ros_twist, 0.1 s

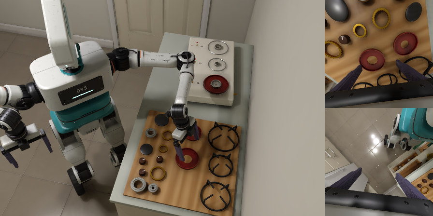R 330 -292 282, 0 0 -100, 0 100 0, 128. L 516 352 74, 24 13 -96, -45 89 1, 128. Base. Camera 1138 -163 1452, -52 30 -80, 50 87 0

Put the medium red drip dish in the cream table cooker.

right_twist: {linear: {x: 0.000, y: 0.000, z: 0.000}, angular: {x: 0.00, y: 0.00, z: 0.00}}
right_gripper: {position: 0.128}
left_twist: {linear: {x: 0.058, y: -0.061, z: -0.019}, angular: {x: 0.04, y: -0.02, z: -0.10}}
left_gripper: {position: 0.128}
cmd_vel: {linear: {x: 0.000, y: 0.000}, angular: {z: 0.00}}
